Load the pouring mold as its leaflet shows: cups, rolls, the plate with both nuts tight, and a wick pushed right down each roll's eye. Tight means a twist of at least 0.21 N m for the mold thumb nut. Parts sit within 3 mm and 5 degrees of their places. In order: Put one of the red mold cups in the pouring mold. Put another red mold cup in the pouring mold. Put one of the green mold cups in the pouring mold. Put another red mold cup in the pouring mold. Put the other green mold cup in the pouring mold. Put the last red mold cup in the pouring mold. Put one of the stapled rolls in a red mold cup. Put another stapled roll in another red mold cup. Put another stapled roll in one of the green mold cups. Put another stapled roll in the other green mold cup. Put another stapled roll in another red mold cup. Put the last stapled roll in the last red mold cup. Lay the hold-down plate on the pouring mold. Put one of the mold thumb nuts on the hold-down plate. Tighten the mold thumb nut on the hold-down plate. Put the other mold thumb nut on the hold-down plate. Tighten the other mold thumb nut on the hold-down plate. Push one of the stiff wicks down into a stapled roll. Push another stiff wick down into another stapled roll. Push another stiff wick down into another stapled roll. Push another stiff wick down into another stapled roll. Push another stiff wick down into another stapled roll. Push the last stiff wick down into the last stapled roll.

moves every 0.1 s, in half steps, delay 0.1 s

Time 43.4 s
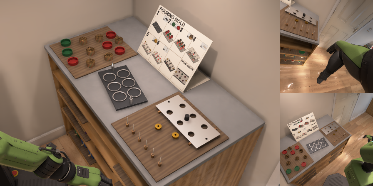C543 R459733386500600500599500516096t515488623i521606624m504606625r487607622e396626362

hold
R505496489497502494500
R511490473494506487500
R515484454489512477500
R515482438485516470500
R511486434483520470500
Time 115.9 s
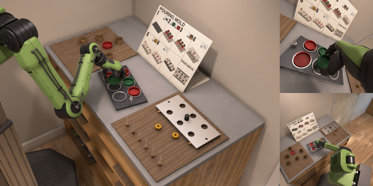C543 R466758550500600500597500526053t515512624i524580625m506580625r490543556e426732475

R500538500502490500500
R500528500502492500500
R498524500500494500500t500514499i499494500m500493499
R498514500500496500500t500505500i500498500m500498500
Rt500499500i500501500m500501500
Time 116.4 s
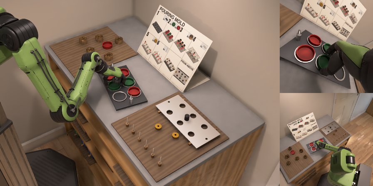C543 R466766550500600500594500534053t515512624i524581626m506580625r490543556e422732471

Rt500498500i500502500m500502500
Rt500497500i500503500m500504500
Rt500496500i500504500m500505501
Rt500495500i500505500m500508501r500498504
Rm501509501r500497506
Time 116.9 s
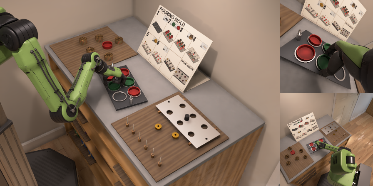C543 R466767550500600500594500534061t515508624i524585626m506583625r490543556e422732471

Rr500497507
Rm500503500r500499506
Rr500501504
Rm500502499
hold
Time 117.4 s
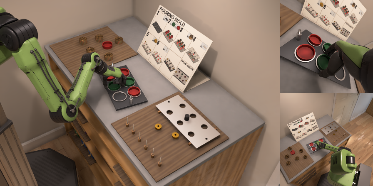C543 R466767550500600500594500534068t515505624i524588626m506588626r490540565e422732471

Rm501503500r500500501
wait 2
R500470502500508500500
R500440504500514500500m500503500
R497420512500514500500m499500500
R491418525t500497500i500504500m500501500
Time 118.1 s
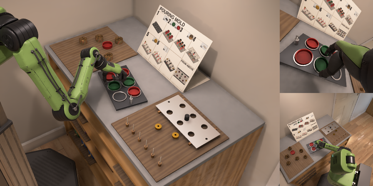C543 R466760550500600500596500529069t515505624i524588626m507590625r490540566e424732473

R481438550500486500500m500501500
R474468573498464500500t500498500
R468488590498454500500
R465496598500452500500
R463500603500452500500
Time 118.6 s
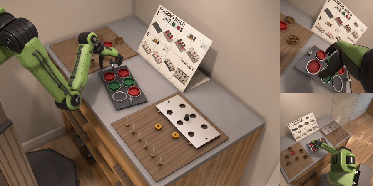C543 R460747567500600500587500550074t515502624i524591626m507591625r490540566e422736492

R463500603500454500500
R463500603502458500500
R463500603502460500500
R463500603502464500500
R463500603502466500500
